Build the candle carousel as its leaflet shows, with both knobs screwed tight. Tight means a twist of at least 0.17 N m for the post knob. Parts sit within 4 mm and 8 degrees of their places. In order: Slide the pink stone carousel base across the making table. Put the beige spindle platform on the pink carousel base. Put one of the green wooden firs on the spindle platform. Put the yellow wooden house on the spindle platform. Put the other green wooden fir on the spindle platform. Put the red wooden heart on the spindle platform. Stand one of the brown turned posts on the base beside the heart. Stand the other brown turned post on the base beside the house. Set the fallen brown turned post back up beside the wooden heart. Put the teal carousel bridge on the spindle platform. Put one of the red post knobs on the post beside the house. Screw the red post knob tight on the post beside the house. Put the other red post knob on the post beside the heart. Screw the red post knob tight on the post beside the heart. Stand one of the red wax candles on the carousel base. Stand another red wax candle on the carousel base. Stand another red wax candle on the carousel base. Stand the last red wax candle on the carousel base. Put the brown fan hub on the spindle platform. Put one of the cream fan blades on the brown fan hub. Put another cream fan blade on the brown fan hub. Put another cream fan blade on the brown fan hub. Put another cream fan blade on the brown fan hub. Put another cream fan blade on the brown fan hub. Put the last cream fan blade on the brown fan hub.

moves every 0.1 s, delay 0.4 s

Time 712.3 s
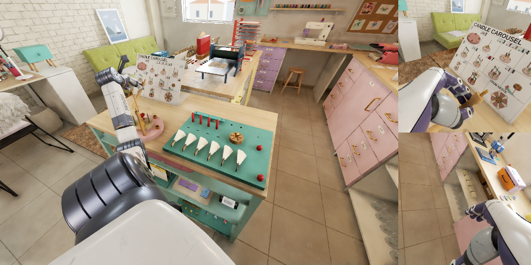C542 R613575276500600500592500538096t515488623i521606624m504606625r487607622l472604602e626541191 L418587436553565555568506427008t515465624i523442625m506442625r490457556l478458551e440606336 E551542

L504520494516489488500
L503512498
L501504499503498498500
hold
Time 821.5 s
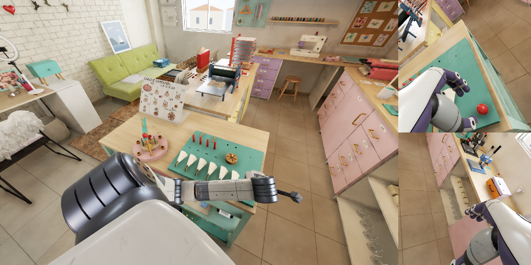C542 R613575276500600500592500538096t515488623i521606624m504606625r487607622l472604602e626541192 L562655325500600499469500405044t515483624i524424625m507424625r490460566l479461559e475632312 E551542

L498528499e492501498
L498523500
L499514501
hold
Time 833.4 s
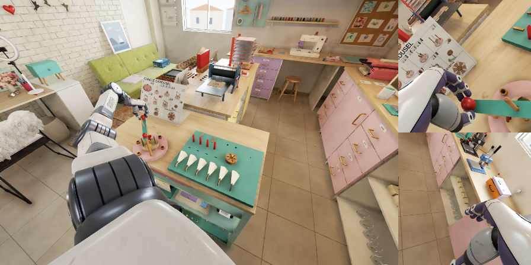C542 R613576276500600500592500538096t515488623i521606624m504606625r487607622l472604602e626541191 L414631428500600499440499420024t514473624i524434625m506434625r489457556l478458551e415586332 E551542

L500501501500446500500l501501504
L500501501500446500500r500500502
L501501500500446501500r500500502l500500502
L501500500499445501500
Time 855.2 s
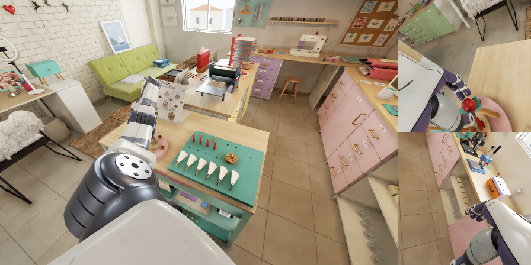C542 R613575276500600500592500538096t515488623i521606624m504606625r487607622l472604602e626541192 L414630428500600500597500525028t515475624i524431626m506432625r491460566l479461559e449585352 E551542

L500500500500502500500i500505500
L500501499500505500500t500496500i500505500m500505500
L500501499500509500500t500499500i500501500m500501500
L501501500500520500500t501484495i499507497m499507497r500499498l500500499
L500501501500533500500t503470488i498513495m499512494r500500497l500500497e480535475
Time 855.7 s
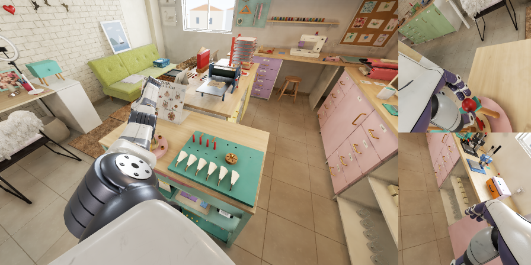C542 R613575276500600500592500538096t515488623i521606624m504606625r487607622l472604602e626541191 L414630428500600500597500525025t515473624i524433626m506433625r491460566l479461559e449585351 E551542

L499501500500543500500t503467486i498516494m499514493l501500497
L499500500500549499500t503467486i497517494m500516493r500500497
L500500500500553500500r500500497l501499497
L500500500500554500500t502470487m500515494
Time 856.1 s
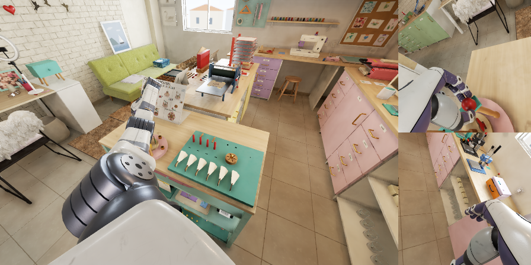C542 R613575276500600500592500538096t515488623i521606624m504606625r487607622l472604602e626541191 L414631428500600500599500511019t515471624i524437625m506437625r491460566l479461559e445592348 E551542

L500500500500553500500t502472488i498515494m500513494r499500497l500500498
L500500500500553499500t501476490i498514495m500511495r499500497l500500498
L500500500500553499500t500478492i498512496
L500500500501553499500t500479492m499510496r500499498l500499498
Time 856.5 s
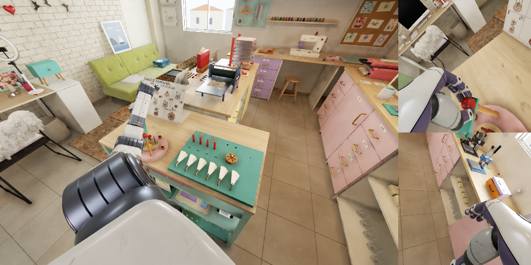C542 R613576276500600500592500538096t515488623i521606624m504606625r487607622l472604602e626541192 L414631428500600500585499448016t516468624i523437625m506437625r491460562l479461555e434604335 E551542

L500500501501553499500t500479493i498511497
L500500501500553499500t500480493l500499499
L500500501500550499500m500509497r500499499
L500500501500542499500t499481493l500499499
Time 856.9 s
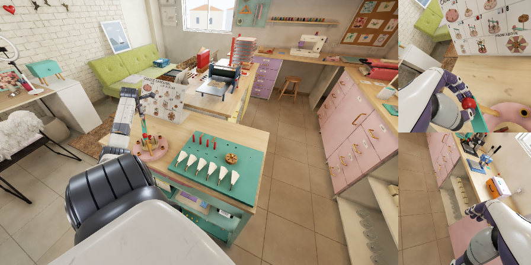C542 R613576276500600500592500538096t515488623i521606624m504606625r487607622l472604602e626541191 L414631428500600499527499404017t516469624i524437625m506437625r490460559l479460553e425606326 E551542

L501501501500534499500i499510497r500499499
L501501500500530499500r500499499
L500501499500521500500r499498499
hold
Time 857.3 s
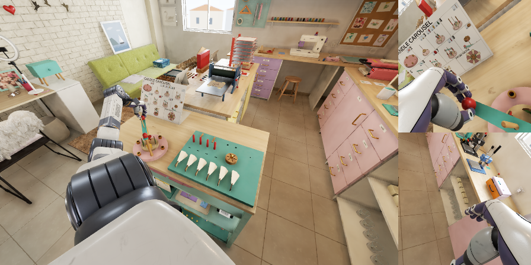C542 R613575276500600500592500538096t515488623i521606624m504606625r487607622l472604602e626541192 L414631428499600500456499410017t516469624i523437625m505437625r490459557l478459551e421596331 E551542

L499500500500502500500
hold
hold
hold
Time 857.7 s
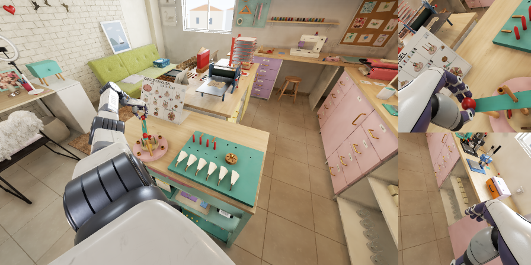C542 R613576276500600500592500538096t515488623i521606624m504606625r487607622l472604602e626541192 L414631428500600500424500435017t515469624i524437625m505437625r490458556l478458550e423583340 E551542

L500500500499498500500t500488497i499506498m500506498
L500500500499494500500t500498500i500501500m500501500
L501501500500484500500t500502500i500498500m500498500
L500501500500473500500t500503500i500496500m500496500
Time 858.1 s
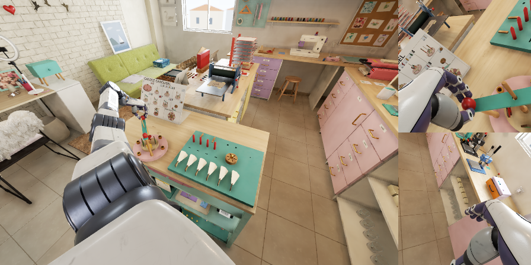C542 R613575276500600500592500538096t515488623i521606624m504606625r487607622l472604602e626541192 L414631428500600500423500436017t515469624i524437625m505437625r489457556l478458550e424581341 E551542

L499501499500465500500t500503500i500495500m500495500
L499500500500457500500t500503500m500497500
L500500500500450500500r500501502l500501501
L501500500500446500500m501499500r500502506l501502505
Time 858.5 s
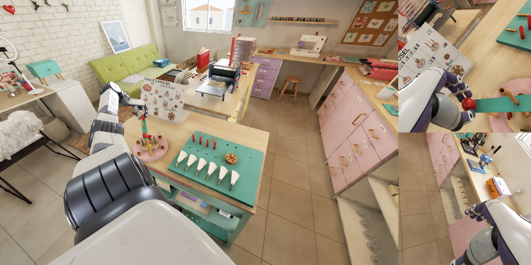C542 R613576276500600500592500538096t515488623i521606624m504606625r487607622l472604602e626541191 L414631428500600500433500426021t515471624i524436625m505436625r489457556l478458550e422586338 E551542

L501500500500445500500r500501504l500501504
L501500500500445500500r501503504l501501506
L500500501500445500500r501502504
L501500501500446501500l501501504
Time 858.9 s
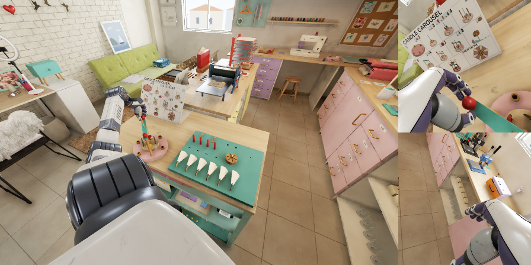C542 R613575276500600500592500538096t515488623i521606624m504606625r487607622l472604602e626541192 L414631428500600499488499401028t515474624i524432626m505432625r490458557l478459551e420600327 E551542

L501500501499445501500r500500502l500500502
L500500501499445500500r500500502
L500500500499446500500r499499501
L500499500499452500500r499499501
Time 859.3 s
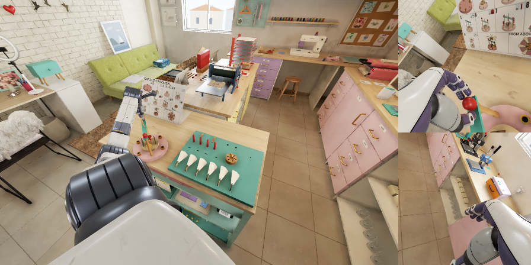C542 R613575276500600500592500538096t515488623i521606624m504606625r487607622l472604602e626541192 L414631428501600500560500420028t515475624i524432626m506431625r491461563l479461558e425605327 E551542

L500499500499461501500
L499500500499467500500
L499500499499474500500
L499499499499486500500
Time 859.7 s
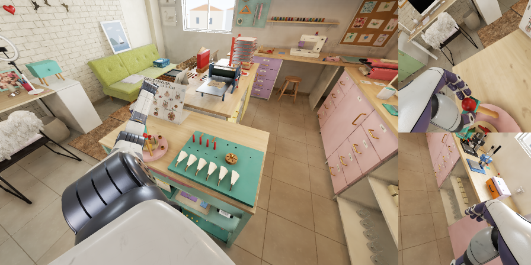C542 R613576276500600500592500538096t515488623i521606624m504606625r487607622l472604602e626541192 L414631428501600501598499482028t515475624i524432626m506431625r490460565l479461559e437600339 E551542

hold
hold
hold
Lt500495500i499506500m500505500
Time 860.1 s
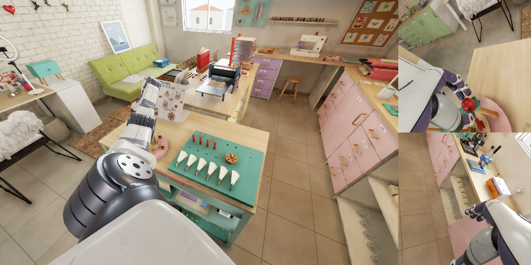C542 R613576276500600500592500538096t515488623i521606624m504606625r487607622l472604602e626541191 L414631428500600501597500524028t515475624i524432626m506431625r490460566l479461560e448587351 E551542

L501500500500502500500
L501500499500507500500i500506500m500505500
L501500499500513500500t500499500i500501500m500501500
L501500500500525500500t502485495i499507497m500506497r500500499l500500499e484531480
L500500501500537499500t503472489i498513495m499512494r500500497l501500497e482538473
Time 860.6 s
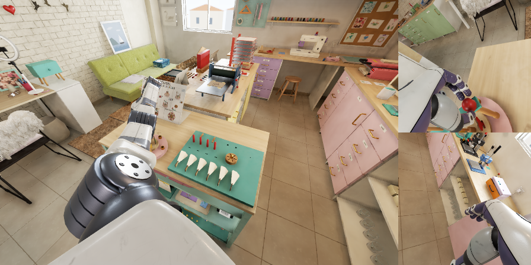C542 R613575276500600500592500538096t515488623i521606624m504606625r487607622l472604602e626541191 L414631428500600500597500524023t515472624i524435626m506434625r490460566l479461560e449585352 E551542

L499500500500547500500t503468486i497516493m499514493
L498500499500551500500t503468486i497517493m499515493r500500497l501499497
L499500499500553500500i497518493r500500497
L499500499500553500500l500500498
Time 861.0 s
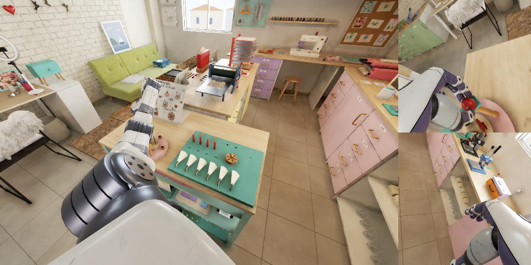C542 R613576276500600500592500538096t515488623i521606624m504606625r487607622l472604602e626541191 L414631428500600500600500499018t516470624i524437625m506437625r490460565l478461559e445593347 E551542

L500500500501553500500t502470487i498518494m501514494r500499497l500500498
L501500500501554499500t501472488i498517494m501513494l500500498
L501501501500553499500t501474489i498516494m501512495r500499497l500499498
L500501501500553499500t501476491i497514495m500511496l500499498
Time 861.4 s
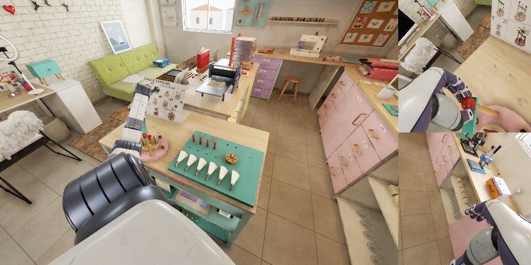C542 R613575276500600500592500538096t515488623i521606624m504606625r487607622l472604602e626541192 L414631428500600499576499435016t516468624i523437625m505438624r490460561l479460555e434605334 E551542

L500501501500554499500t500478492i497513496m500510496r500499498l500499498
L500501500500554499500t500479492i498512496m500509496
L500501500500547499500t500480493i498512496r500499499
L500501501500539499500t500481494m500509497r500499499
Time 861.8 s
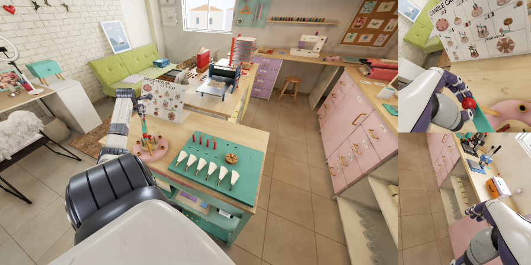C542 R613575276500600500592500538096t515488623i521606624m504606625r487607622l472604602e626541192 L414631428499600499512499401016t516469624i524438625m506437624r490459558l478459553e425606326 E551542

L501501501500533499500r500499499
L500501500500527499500t500480493
L499501500500516500500
hold
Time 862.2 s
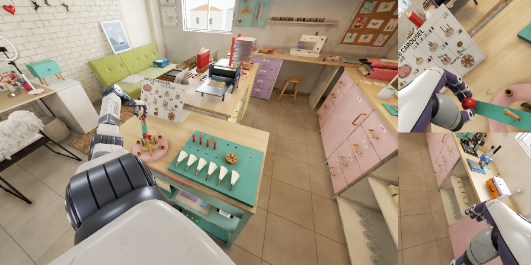C542 R613575276500600500592500538096t515488623i521606624m504606625r487607622l472604602e626541191 L414631428499600500446500416017t515469624i524437625m506437625r490458556l478459551e421596332 E551542

Lt501478492m499509496
hold
L500501500t501480493i498511496
L500501500500498500500t501491498i499505499m500504499
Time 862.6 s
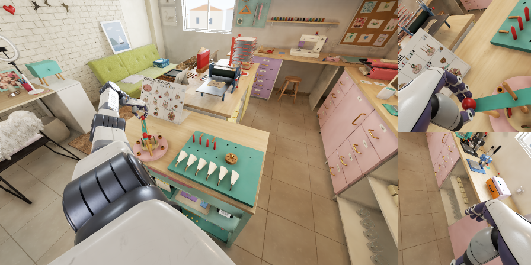C542 R613576276500600500592500538096t515488623i521606624m504606625r487607622l472604602e625541191 L414631428500600500423500437017t515469624i524438625m506437625r490457556l478459551e424582341 E551542

L501500500500496500500t500501500i500499500m501500500
L501501501499487500500t500503500i500497500m501497500
L500501501499476500500t500504500i500496500m500495500
L499500500500467500500i500496500m500496500
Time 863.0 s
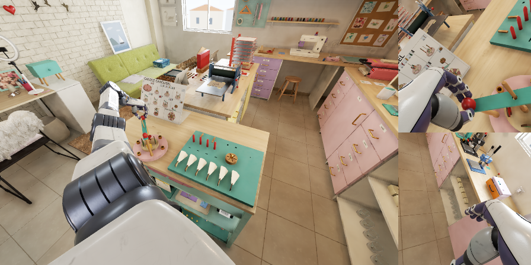C542 R613575276500600500592500538096t515488623i521606624m504606625r487607622l472604602e626541192 L414631428500600500423500436017t514469624i524438625m506437625r490457556l478459551e424581342 E551542

L499499499501460500500r500500501
L500500499501452500500r500503503l500501504
L501500500500447500500t501501500i500499500r500502506l500501503
L501500500500445500500m500499500r500501504l501502506e511521491
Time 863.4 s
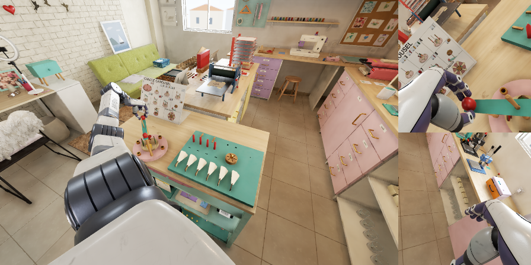C542 R613575276500600500592500538096t515488623i521606624m504606625r487607622l472604602e626541191 L414631428500600499439499421025t514473624i524434625m506433625r490457556l478459551e422589336 E551542

L501500501500445500500r500500503l501501504
L501500501500445500500r500500502l500500503
L501500501500445500500r500500502l500500502
L501500501500445500500r500500502
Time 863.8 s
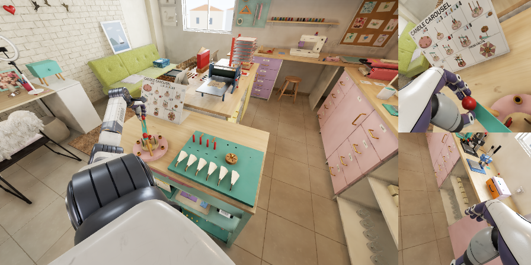C542 R613575276500600500592500538096t515488623i521606624m504606625r487607622l472604602e626541192 L414631428500600499501499400028t515474624i524432625m506432625r490460560l478460554e421602326 E551542

L500500501499445500500r500500502
L500500501499445501500r500500502
L500499500499450501500r500500502
L500499499499458500500e526467532
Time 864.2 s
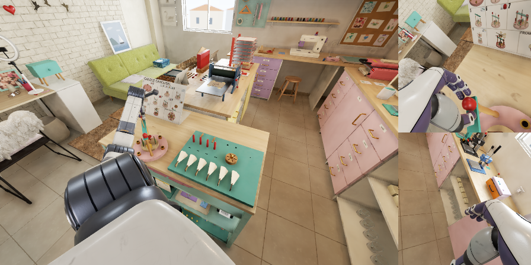C542 R613576276500600500592500538096t515488623i521606624m504606625r487607622l472604602e626541192 L414631428501600500570500429029t515475624i524431625m506431625r490460563l478461559e428606329 E551542

L499499499499465500500
L499499499499471500500
L500499499499483500500
hold
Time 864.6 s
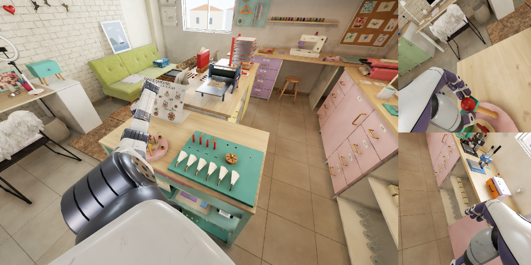C542 R613576276500600500592500538096t515488623i521606624m504606625r487607622l472604602e626541191 L414631428500600501600500492029t515475624i524431625m506431625r490460566l478461559e441599342 E551542

hold
L500500500500500500500
hold
Lt500499500i500502500m500502500
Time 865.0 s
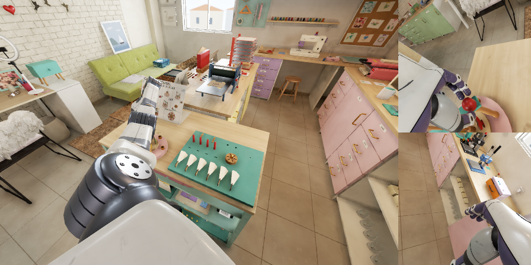C542 R613576276500600500592500538096t515488623i521606624m504606625r487607622l472604602e626541191 L414631428500600500597500525029t515475624i524431625m506431625r490460566l478461559e449586351 E551542

L500501500500501500500t500496500i500505500m500505500
L500501500500502500500i500505500
L500501500500505500500t500496500i500505500m500505500
L500500500500509500500t500499500
L500500500500521500500t501491497i499505498m500504498r500500499e486528483
L500501500500535500500t502476492i498511496m499509496r500500497l501500498
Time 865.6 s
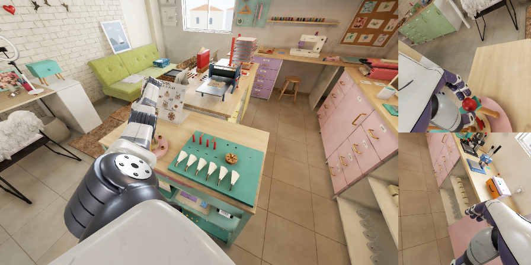C542 R613576276500600500592500538096t515488623i521606624m504606625r487607622l472604602e626541191 L414631428500600500597500525025t515473624i524434625m506433625r490460566l478461559e449585352 E551542

L499501499500545500500t503465485i497516494m499515493
L499500499500550500500t503469487m500513494r500500497l501499497
L499500499500553499500t503467485i497518493m500515493r500500497
L500500500500553499500t502469486m500514493r500500497l500500498
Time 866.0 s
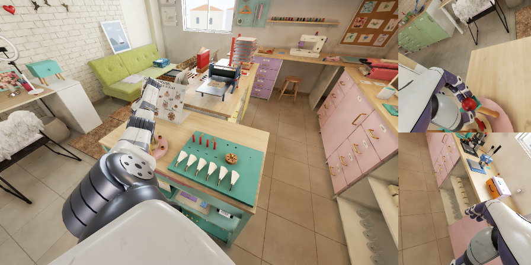C542 R613576276500600500592500538096t515488623i521606624m504606625r487607622l472604602e626541191 L414631428500600500599500510019t516472624i524437625m506437625r490460566l478461559e446592348 E551542

L500500500500553500500t501471488i498517494m499513494r500500497l500500498
L500500501501553500500t501474489i498515494m500511495r500500497l500500498
L500500501501553499500t500476491i498514495m500510496l500499498
L499500500500553499500t500479492i498512496m500509496r500499498l500499498
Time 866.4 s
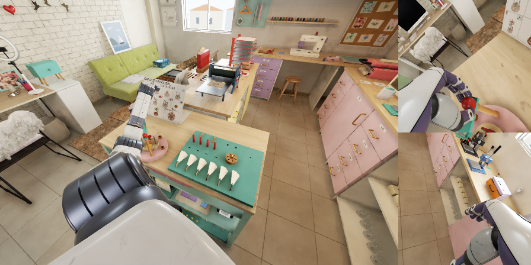C542 R613576276500600500592500538096t515488623i521606624m504606625r487607622l472604602e626541192 L414631428500600499584499446016t516468624i523437625m506438624r490460562l479460556e434604334 E551542

L499500500500553499500t500480492m500508496l500499498
L500500500500554499500t500481493i498511496r499499498
L500500501501549498500m500508497r499499499l500499499
L501500501500542499500t501476491i498513495m499510496
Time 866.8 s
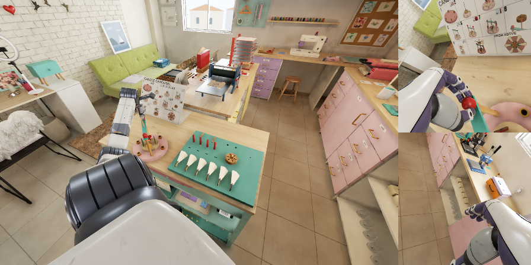C542 R613576276500600500592500538096t515488623i521606624m504606625r487607622l472604602e626541191 L414631428500600499526499403016t516469624i524437625m506438624r491460559l479460553e424606326 E551542

L501500501500535499500t501474489i498515495m499511495r500498499
L501500500500531500500t501473489m500512495
L499500499500519499500t501472489i497516495
Lt501472488i497516494
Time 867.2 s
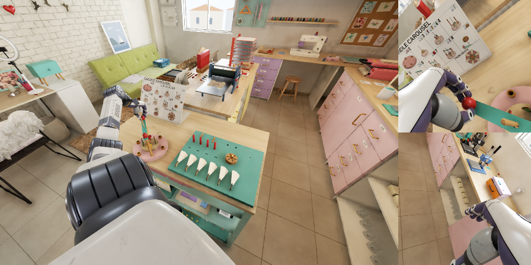C542 R613576276500600500592500538096t515488623i521606624m504606625r487607622l472604602e626541191 L414631428499600499455499411017t516469623i524437625m506438624r490459557l478458551e420596330 E551542

L499500499500501500500
Lt501480493i498511496m499509497l500500499
L500500500t501484495i499509497m500507497
hold
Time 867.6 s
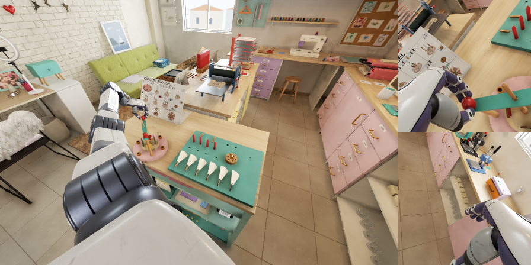C542 R613576276500600500592500538096t515488623i521606624m504606625r487607622l472604602e626541191 L414631428500600500423500436016t515469623i524437625m506438624r490457556l478458551e423582341 E551542

Lt501485495i499509497m500506497
L500500500500499500500t500493498i499504499m500503499
L500499500500497500500t500499500i499500500m499500500
L500499501500488500500t500502500i499497500m500498500
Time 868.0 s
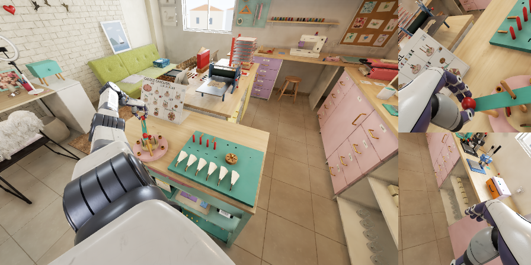C542 R613576276500600500592500538096t515488623i521606624m504606625r487607622l472604602e626541192 L414631428500600500423500437017t515469623i524437625m506437625r490457556l478458550e424581341 E551542

L500500501500475500500t500504500i500495500m500496500
L500500499500466500500m500496500
L500500498500459500500i500498500m500498500r500500501l500500501
L500500499500452500500m500499500r500501502l500501503e500535475
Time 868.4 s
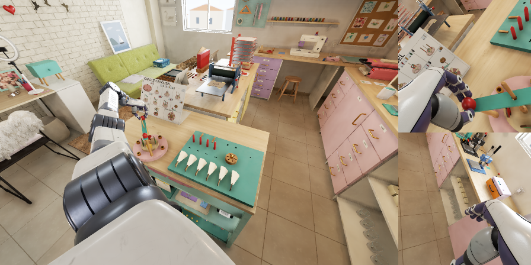C542 R613576276500600500592500538096t515488623i521606624m504606625r487607622l472604602e626541191 L414631428500600500424500435019t514470624i524437625m506437625r490457556l478458550e423582340 E551542

L500501500500447500500t501501500r500502506l501503504
L501500501500445500500m500499500r500501504l501501504
L501500501500445500500i500499500r500501506l501502504
L501500501500445500500r500501505l501501505
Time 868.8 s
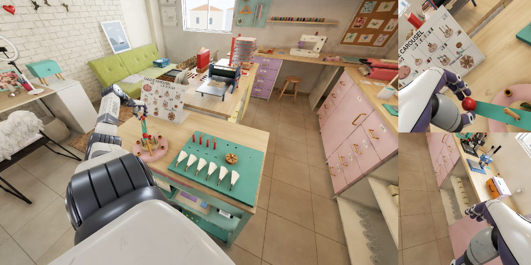C542 R613576276500600500592500538096t515488623i521606624m504606625r487607622l472604602e626541191 L414631428500600499457500410027t514474624i524432625m506432625r490457556l478458550e419596330 E551542

L501500501500445500500r500502503
L501500501499445500500t500500501m500500501r500500502
L500500501499445501500r500500501
L500500501499445501500
